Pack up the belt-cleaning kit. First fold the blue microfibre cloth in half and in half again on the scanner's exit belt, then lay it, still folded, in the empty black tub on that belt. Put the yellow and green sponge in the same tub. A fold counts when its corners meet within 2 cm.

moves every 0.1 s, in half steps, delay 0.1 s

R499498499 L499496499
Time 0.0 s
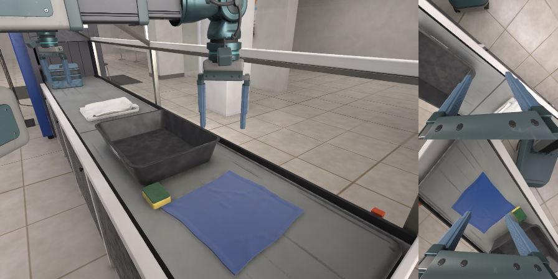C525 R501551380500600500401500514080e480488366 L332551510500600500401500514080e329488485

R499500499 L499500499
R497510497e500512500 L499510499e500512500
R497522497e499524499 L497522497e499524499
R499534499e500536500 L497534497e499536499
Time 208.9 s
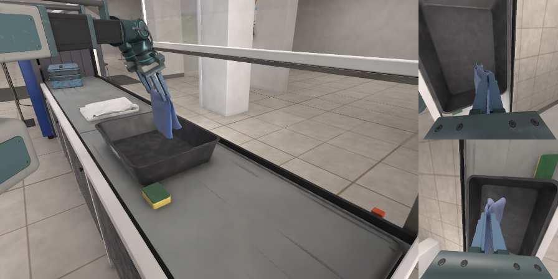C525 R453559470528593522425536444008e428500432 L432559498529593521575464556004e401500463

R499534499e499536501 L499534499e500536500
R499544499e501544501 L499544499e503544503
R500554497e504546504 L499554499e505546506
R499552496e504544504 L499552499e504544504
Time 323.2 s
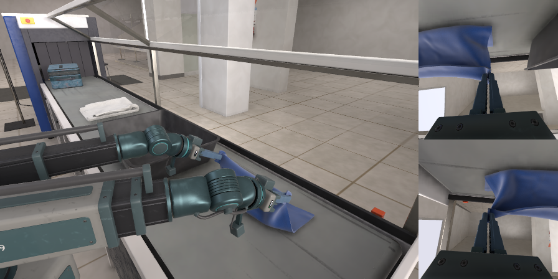C525 R543598375569550553440500580004e475567335 L501598430570550552440500580004e435567386

R454530466489500515500 L454532466489500515500
R444538458485500519500 L444538458485500519500
R446544460483500520500 L446544460484500522500
R448548463481500524500 L450548461481500524500
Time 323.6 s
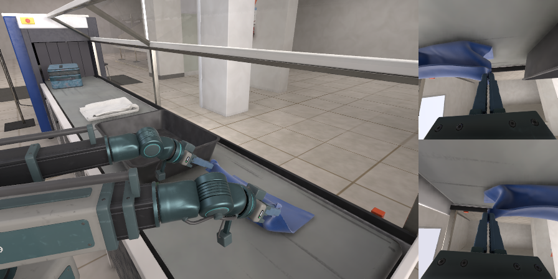C525 R534605368563561548439500580004e470567332 L492605423564561547440500580004e431567383

R448548463480500526500 L450550461480500526500
R451548463478502527500 L450550464478500530500
R453548464477502528500 L451548466478500530500
R454544466478500530500 L454544466478500530500
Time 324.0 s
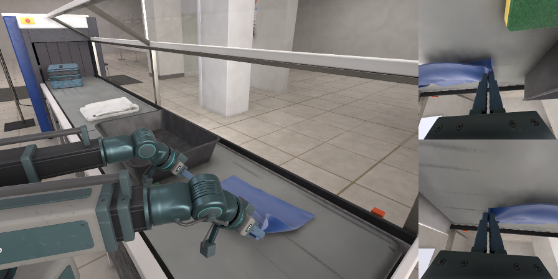C525 R522617360548580536440500580004e467567331 L481617414548580536440500580004e428567381

R453540464478500530500 L454540466478500530500
R453534464478500530500 L453536464478500530500
R453530464477500528500 L450530464478500530500
R451524463477500528500 L450526464478500530500
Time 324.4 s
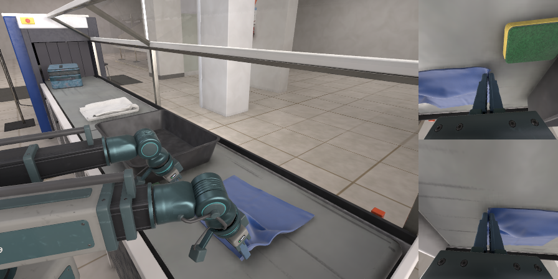C525 R513625353531592524440500580004e469567332 L472625408531592524440500580004e429567382

R453518464480500529500 L453520464477500528500
R462512472483500523500 L462512472483500523500
R473506481488500516500 L473506481488500516500
R484500490492500509500 L485500489
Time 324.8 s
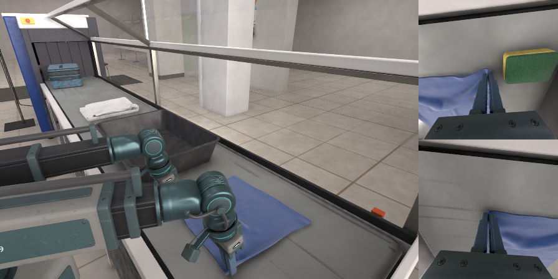C525 R505629346514598510440500580004e471567333 L463629401514598510440500580004e432567383

hold
hold
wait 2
R507496483
R512496471
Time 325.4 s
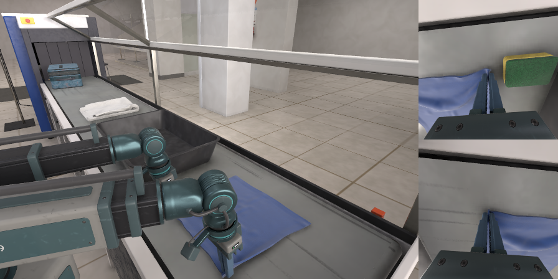C525 R504629345511599508440500580004e472567333 L462629400512599509440500580004e432567384

R510498478
hold
hold
hold
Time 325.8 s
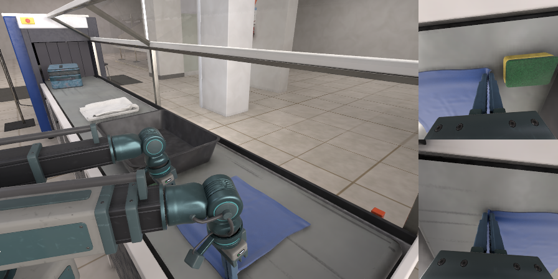C525 R506629342511599509440500580004e474567331 L462629400512599508440500580004e432567384

R499496499500500500526 L499498501501500501516
hold
hold
hold
hold
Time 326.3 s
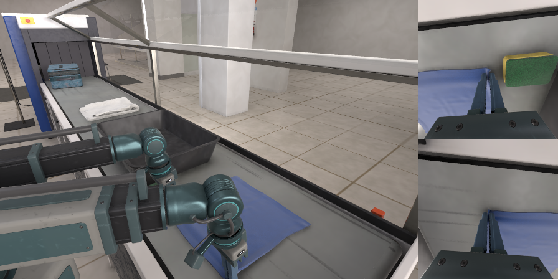C525 R506629342511599509440500580006e474567331 L462629401511599509440500580014e432567384

hold
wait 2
L499496499
R497486500e500488500 L499486499e500488500
R497468500e500472500 L497468500e499472501
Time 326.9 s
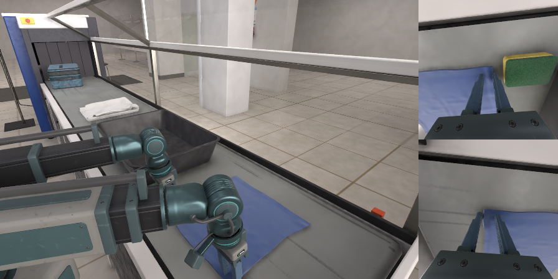C525 R506629342511599509440500580030e474567331 L462629401511599509440499580020e432567384

R497452500e499458499 L497452500e499458501
R500442500e497454497 L499442499e497454500
R500440500e497456497 L499440499e499456499
R499438499500500500500e496456498 L499440499e497456500
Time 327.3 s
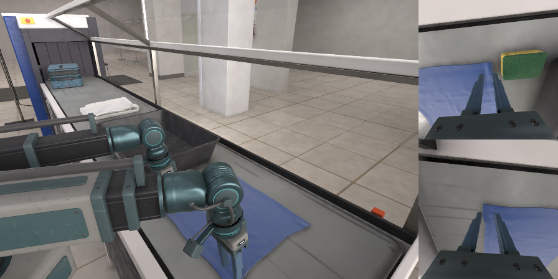C525 R506621342511599509440500580030e473559331 L462621401512599509440500580020e432559384

R497440500e496456498 L499440501e499456501
R497446500e500456500 L499446501e503456503
R497460500e504464502 L499462499e504464504
L499480499
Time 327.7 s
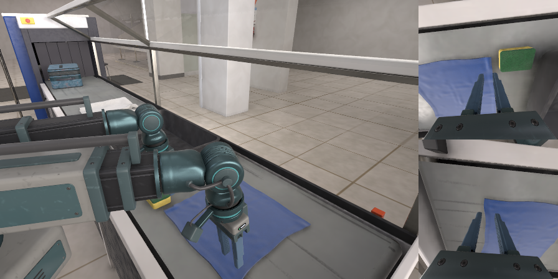C525 R506611342512599509440500580030e473549330 L462611401512599509440499580020e432549384

hold
hold
hold
R500496500
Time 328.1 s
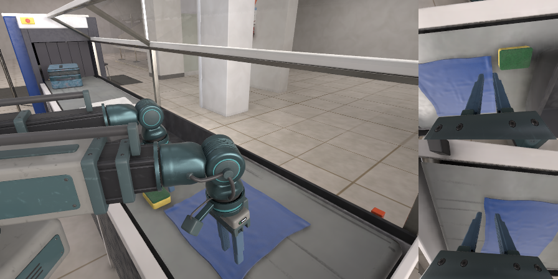C525 R505609342511599509440500580030e473547331 L462609401511599509440499580020e432547384

R503496503499494499504 L501496501500504500514
R509496510497480500500 L509498508500518503500
R515498516494468500500 L518498514501532504500
R519498518494464500500 L522498516502536506500
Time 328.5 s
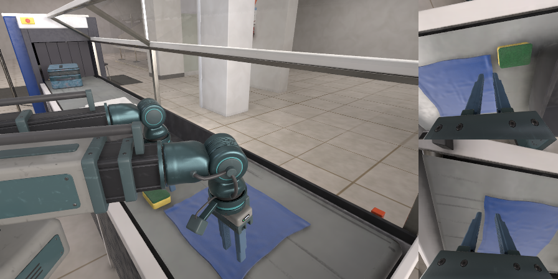C525 R508609344510599508430502571034e476547333 L464609402511599508451498587025e435547386

R517498517494464500500 L520498514502536506500
R516498518494464500500 L520498514501536504500
R517498519494464500500 L519498515501536504500
R517498519496464501500 L519498515501536504500
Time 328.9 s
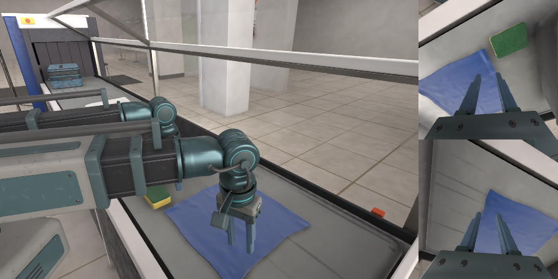C525 R512610348508599506413504550034e482547337 L469609405509599506476496597034e441547390

R517498517496464501500 L520498517501536504500
R517496519497464500500 L520498517501536504500
R517496519497464500500 L520498514501538504500
R517496519496464501500 L520498514501538504500
